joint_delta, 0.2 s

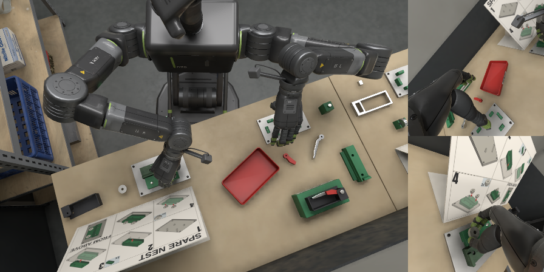R joints 134 17 -117 112 83 -83 121, 484 -66 56, -1 0 -100, 87 -50 0, 21, tips 15 28 124, 24 64 125, 6 65 125, -10 42 57, -22 42 51. L joints 131 72 -71 137 99 -101 66, 341 254 204, 0 0 -100, -100 -2 0, 96, tips 15 12 123, 21 -106 124, 4 -106 125, -13 -107 122, -28 -104 102. Torso joints 178. Base. Camera 574 45 1009, -23 0 -97, -1 100 0

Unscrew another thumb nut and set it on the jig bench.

R500571496556419604344485t500516495i499494498m500492497r500501499l501499501 L497501498501498502500500 T501 B500500500
